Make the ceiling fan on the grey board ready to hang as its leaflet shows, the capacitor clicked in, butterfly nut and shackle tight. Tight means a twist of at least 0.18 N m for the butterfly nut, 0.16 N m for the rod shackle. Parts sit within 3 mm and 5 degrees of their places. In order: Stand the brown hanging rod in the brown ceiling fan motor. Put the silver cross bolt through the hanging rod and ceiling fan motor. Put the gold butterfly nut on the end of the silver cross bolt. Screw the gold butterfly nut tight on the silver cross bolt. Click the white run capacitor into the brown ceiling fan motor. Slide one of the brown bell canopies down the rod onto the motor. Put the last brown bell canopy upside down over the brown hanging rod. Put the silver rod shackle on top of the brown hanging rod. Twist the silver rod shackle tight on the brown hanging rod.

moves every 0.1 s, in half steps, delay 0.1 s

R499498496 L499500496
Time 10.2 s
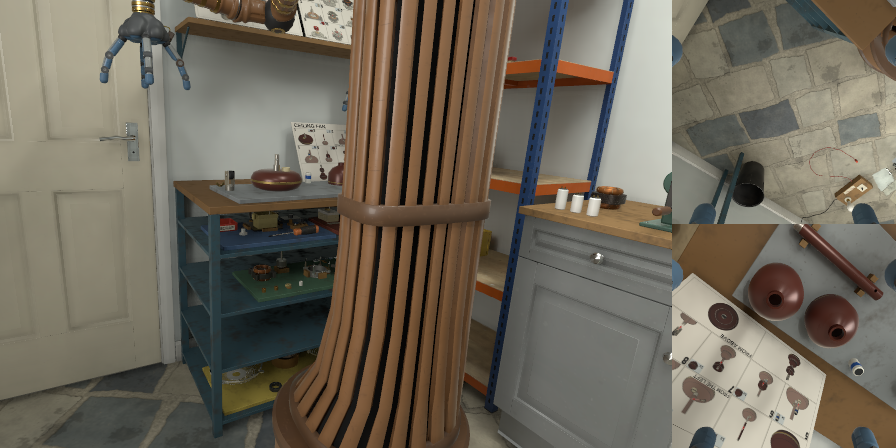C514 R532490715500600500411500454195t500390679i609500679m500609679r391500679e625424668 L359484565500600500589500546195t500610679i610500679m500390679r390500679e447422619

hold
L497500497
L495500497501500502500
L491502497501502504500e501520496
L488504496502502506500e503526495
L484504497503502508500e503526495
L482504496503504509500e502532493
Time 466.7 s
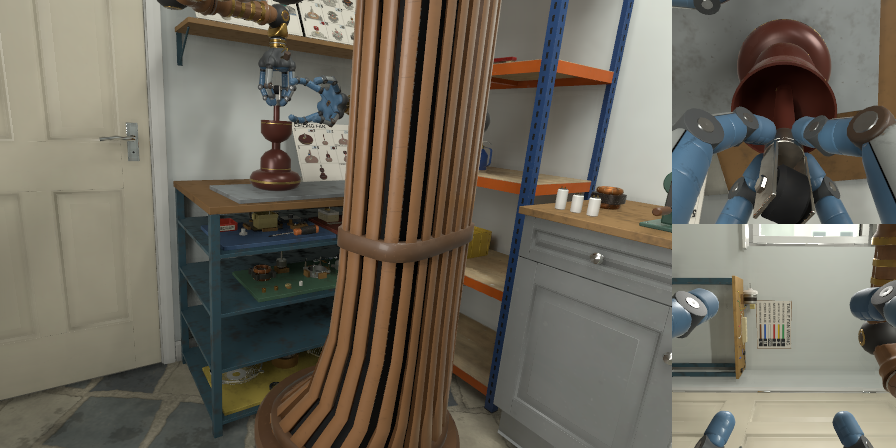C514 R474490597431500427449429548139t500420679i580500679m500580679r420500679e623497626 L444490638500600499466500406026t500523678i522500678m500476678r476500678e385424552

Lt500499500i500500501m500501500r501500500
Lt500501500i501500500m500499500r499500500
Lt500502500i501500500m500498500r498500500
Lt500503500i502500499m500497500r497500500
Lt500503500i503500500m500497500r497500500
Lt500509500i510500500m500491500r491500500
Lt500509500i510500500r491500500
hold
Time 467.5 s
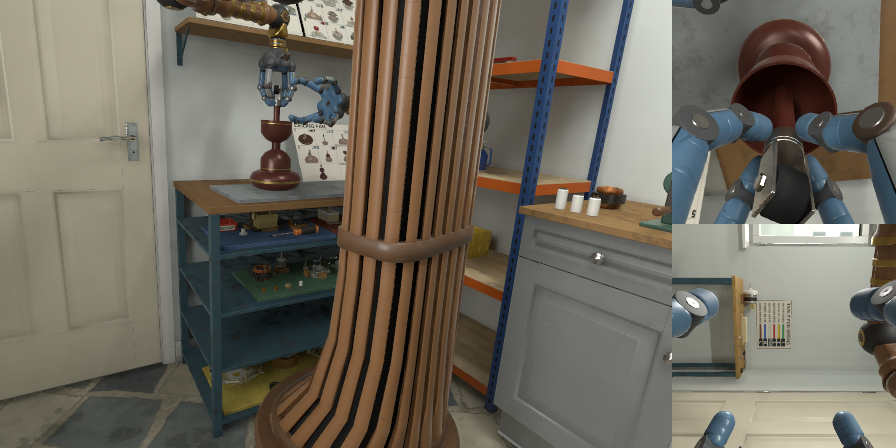C514 R474490597431500427449429548139t500420679i580500679m500580679r420500679e623497626 L444491638501600499466500406037t500528678i528500678m500471678r471500679e385424552

Lt500503501i504500501m500497501
L501498496m500498501
hold
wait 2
L499484498
L499466498
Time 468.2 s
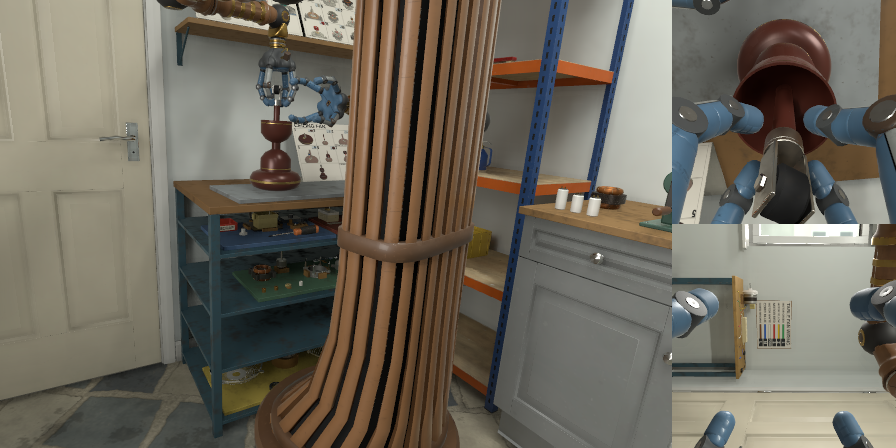C514 R474490597431500427449429548139t500420679i580500679m500580679r420500679e623497626 L444491638500600499466500406051t500535679i536500679m500465679r464500679e385424552

L501452496
L504442492e508466504
L504430492e506460500
L502424493e509462503
L508432485e506468498
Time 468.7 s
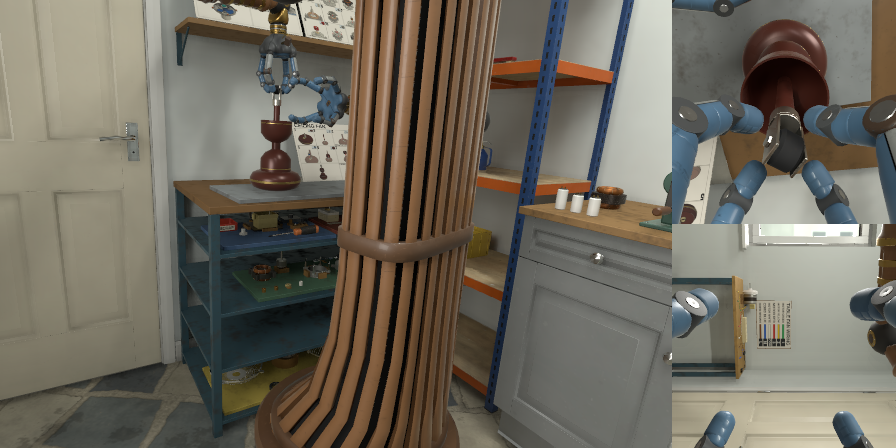C514 R474490597431500427449429548139t500420679i580500679m500580679r420500679e623497626 L444477638500600500466500406051t500535679i536500679m500465679r464500679e386417552

L516444473e503472495
L522458459e496478489
L528468446e494482487
L534480438e490488484
L538486439
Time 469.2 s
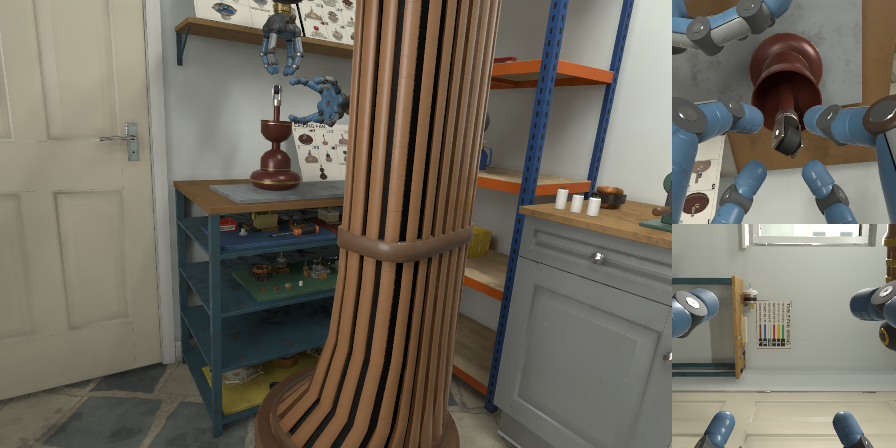C514 R474490597432500427449429548139t500420679i580500679m500580679r420500679e623497626 L449463630500600500466500406051t500535679i536500679m500464679r464500679e385409549

L536492444
L531494454
L526494464
L520496472
L511498482e502492499
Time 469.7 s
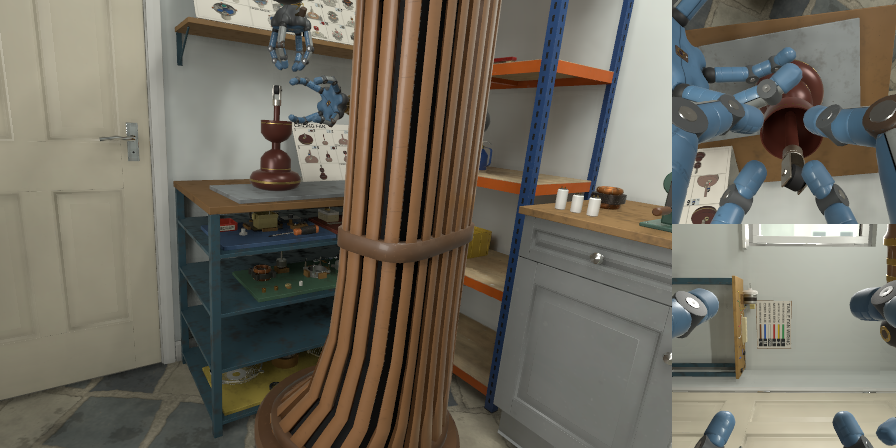C514 R474490597431500427449429548139t500420679i580500679m500580679r420500679e623497626 L458461617500600500466500406051t500535679i536500679m500464679r464500679e383407546

Le502492499
hold
hold
hold
hold
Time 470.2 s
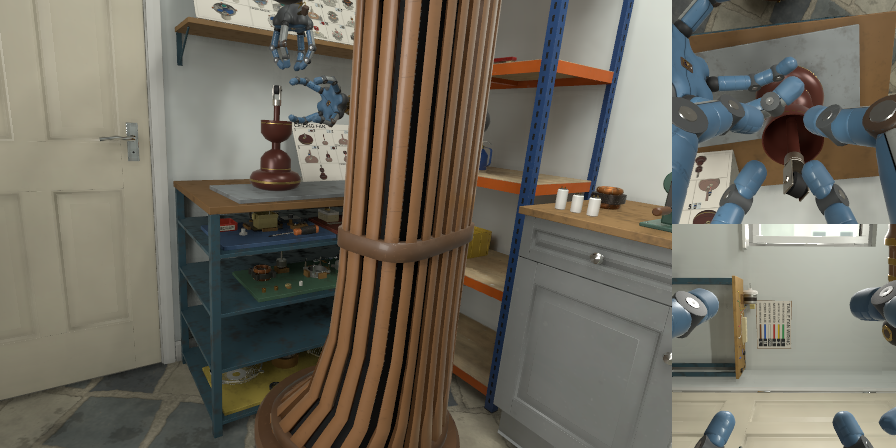C514 R474490597431500427449429548139t500420679i580500679m500580679r420500679e623497626 L460461615500600500466500406051t500535679i536500679m500464679r464500679e383405545

hold
hold
hold
hold
hold
